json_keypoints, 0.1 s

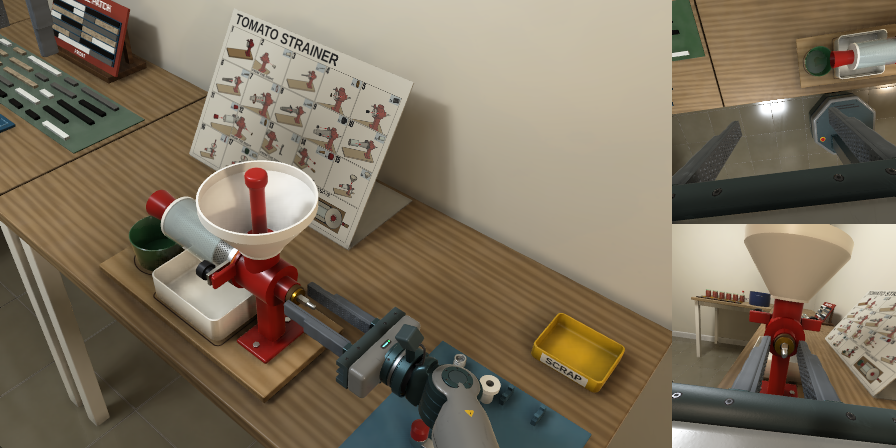R 587 -38 157, 0 100 0, 100 0 0, 39. L 516 472 441, 0 0 -100, 0 -100 0, 128. Base. Camera 93 -508 888, 58 49 -65, 65 -76 2
{"right": {"points": [586.5, -158.1, 156.7, 557.3, -38.0, 156.5, 616.3, -38.2, 156.6]}, "left": {"points": [516.2, 471.7, 561.5, 516.0, 397.5, 441.6, 515.9, 545.5, 441.4]}, "base": [0.0, 0.0, 0.000]}

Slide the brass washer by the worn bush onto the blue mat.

{"right": {"points": [586.0, -156.3, 156.5, 557.0, -36.1, 156.3, 616.0, -36.4, 156.3]}, "left": {"points": [515.9, 471.3, 561.6, 515.9, 397.2, 441.6, 515.8, 545.2, 441.5]}}
